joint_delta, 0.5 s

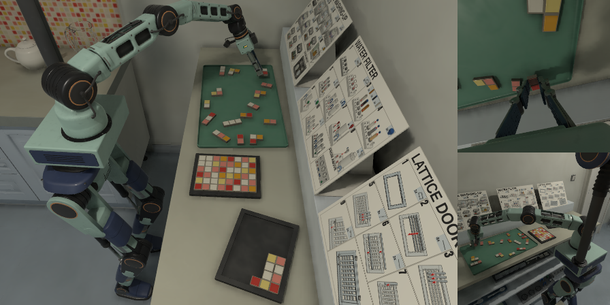R joints -57 75 -12 35 -12 54 58, 572 571 58, 46 3 -89, -7 100 0, 24. Torso joints 403. Base. Camera 515 -697 835, -4 69 -73, 100 7 1

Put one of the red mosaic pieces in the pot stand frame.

R507325474836486334509493 B500500500
